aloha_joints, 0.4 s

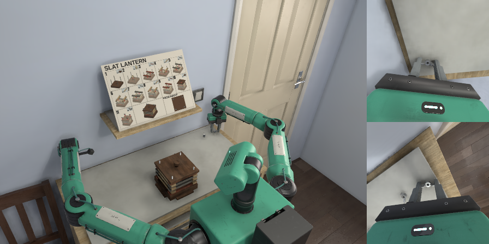R joints 97 45 -98 62 -84 90 -143, 729 -438 29, 0 0 -100, -35 -94 0, 33. L joints 94 39 -91 52 91 -93 -94, 763 421 29, -1 0 -100, -96 29 1, 33. Torso joints 533. Base. Camera -385 572 1139, 67 -46 -58, -54 -84 4
[1.633, 0.677, -1.593, 0.906, 1.595, -1.615, -1.633, 0.30, 1.700, 0.792, -1.714, 1.078, -1.465, 1.566, -2.500, 0.30, 0.533, 0.000, 0.000, 0.000]

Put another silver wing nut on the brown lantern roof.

[1.672, 0.738, -1.574, 1.060, 1.601, -1.666, -1.459, 0.00, 1.755, 0.832, -1.710, 1.204, -1.453, 1.611, -2.440, 0.00, 0.533, 0.000, 0.000, 0.000]
